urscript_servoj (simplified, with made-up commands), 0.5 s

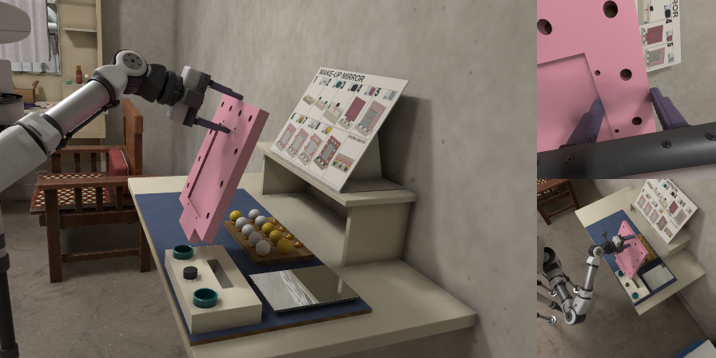R joints 69 89 -56 131 -114 61 -46, 740 43 355, 86 39 -33, 30 14 94, 64. Torso joints 550. Base. Camera 852 -920 501, -2 96 -28, 100 4 7
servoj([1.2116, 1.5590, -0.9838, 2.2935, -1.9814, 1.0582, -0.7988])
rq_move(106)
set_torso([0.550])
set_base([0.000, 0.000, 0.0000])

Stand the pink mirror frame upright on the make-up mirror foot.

servoj([1.2988, 1.4668, -1.0078, 2.0829, -1.8454, 0.9180, -1.1654])
rq_move(129)
set_base([0.000, 0.000, 0.0004])
